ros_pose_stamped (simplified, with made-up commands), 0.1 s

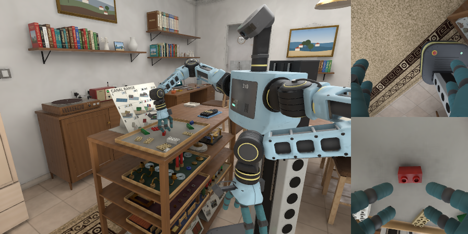R 374 -326 32, -24 10 -97, -41 -91 0, 38, tips 19 -27 111, 19 27 112, -19 27 111, -19 -27 111. L 283 343 -1, 0 0 -100, 0 -100 0, 112, tips 19 66 131, 19 -66 131, -19 -66 131, -19 66 131. Base. Camera 544 734 421, -19 -94 -27, -98 20 -2
right_pose: {position: {x: 0.3741, y: -0.3258, z: 0.0315}, orientation: {x: -0.970, y: 0.206, z: 0.127, w: 0.025}}
right_gripper: {position: 0.0382}
right_thumb: {thumb_x: 0.0186, thumb_y: -0.0271, thumb_z: 0.1113}
right_index: {index_x: 0.0186, index_y: 0.0273, index_z: 0.1116}
right_middle: {middle_x: -0.0186, middle_y: 0.0272, middle_z: 0.1115}
right_ring: {ring_x: -0.0186, ring_y: -0.0266, ring_z: 0.1115}
left_pose: {position: {x: 0.2834, y: 0.3426, z: -0.0011}, orientation: {x: -1.000, y: 0.000, z: 0.000, w: 0.001}}
left_gripper: {position: 0.1117}
left_thumb: {thumb_x: 0.0185, thumb_y: 0.0661, thumb_z: 0.1310}
left_index: {index_x: 0.0186, index_y: -0.0661, index_z: 0.1310}
left_middle: {middle_x: -0.0186, middle_y: -0.0661, middle_z: 0.1310}
left_ring: {ring_x: -0.0186, ring_y: 0.0661, ring_z: 0.1310}
base: {forward: 0.0000, left: 0.0000, turn_left: 0.000}

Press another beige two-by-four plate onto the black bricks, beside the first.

right_pose: {position: {x: 0.3770, y: -0.3234, z: 0.0367}, orientation: {x: -0.959, y: 0.249, z: 0.130, w: 0.027}}
right_gripper: {position: 0.0384}
right_index: {index_x: 0.0186, index_y: 0.0281, index_z: 0.1122}
right_middle: {middle_x: -0.0186, middle_y: 0.0268, middle_z: 0.1117}
right_ring: {ring_x: -0.0186, ring_y: -0.0264, ring_z: 0.1115}
left_pose: {position: {x: 0.2832, y: 0.3424, z: -0.0011}, orientation: {x: -1.000, y: 0.000, z: 0.000, w: 0.001}}
